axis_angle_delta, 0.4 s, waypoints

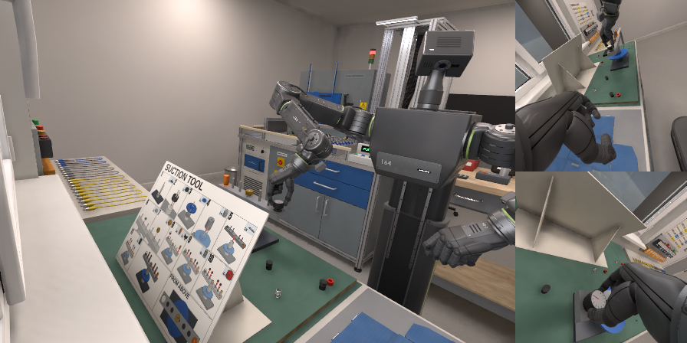R 502 -198 980, 0 0 -100, 79 -61 0, 15, tips 12 20 104, 13 58 105, 6 37 53, -8 34 48, -18 34 44. L 440 211 982, -21 -15 -96, -57 82 0, 17, tips 14 -19 90, 14 -60 92, 5 -37 62, -8 -34 55, -18 -33 50. Base. Camera 1056 289 1273, -66 -70 -27, -74 67 8

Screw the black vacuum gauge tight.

right position: 0.0 0.0 0.1; rotation: -0.88 0.45 -0.14 0.2; gripper: 1.9; thumb: 0.0 -0.2 0.0; index: 0.0 0.2 0.0; middle: 0.0 0.0 0.0; ring: 0.1 0.0 0.0; little: 0.0 -0.1 0.0
left position: 0.0 0.0 0.0; gripper: 1.7; thumb: -0.1 0.0 0.0; middle: 0.0 0.0 0.0; ring: 0.0 0.0 0.0; little: 0.0 0.0 0.0
base: 0.0 0.0 0.0
